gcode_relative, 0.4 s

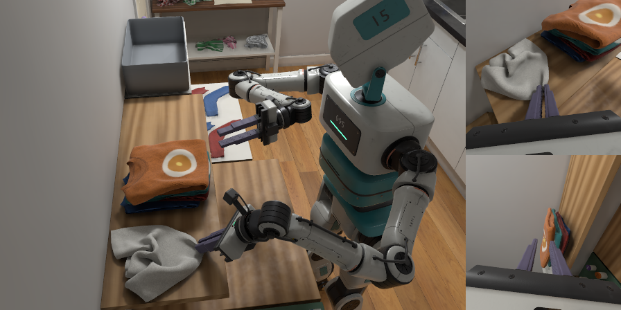R 499 -50 1228, 99 9 -9, -9 3 -100, 31. L 641 234 1140, 49 -47 -73, -69 -73 0, 7. Base. Camera 777 872 2006, -24 -71 -66, -95 32 0

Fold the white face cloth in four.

T2 G91 G1 X3.3 Y3.1 Z0.1 A0.3 B-0.1 C-0.2 S7.7
